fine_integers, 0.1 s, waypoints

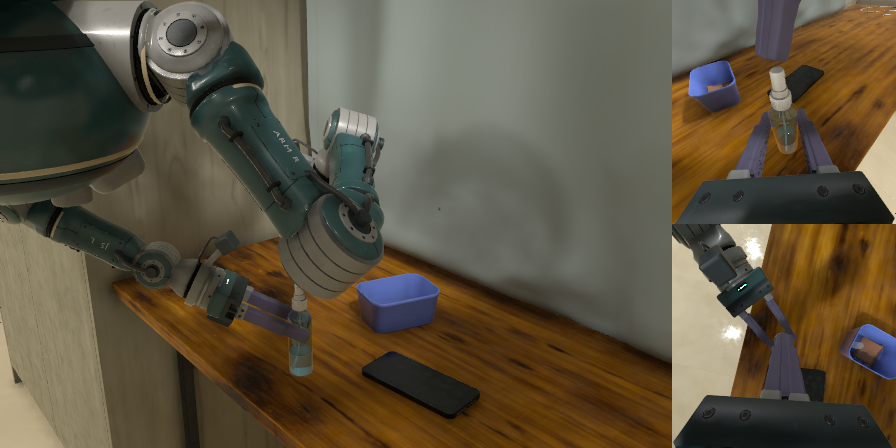R 199 -270 170, 25 34 -91, 80 -60 0, 0. L 200 -272 75, 8 -90 -44, -100 -9 0, 35. Camera -649 -414 546, 94 10 -34, 10 -99 0
19937,-27037,16970,-25818,-12957,-5740,0,20004,-27160,7465,16120,-14791,10100,3495

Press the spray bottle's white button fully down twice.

19954,-27019,17019,-25835,-12930,-5686,0,20058,-27198,7512,16179,-14842,10062,2518
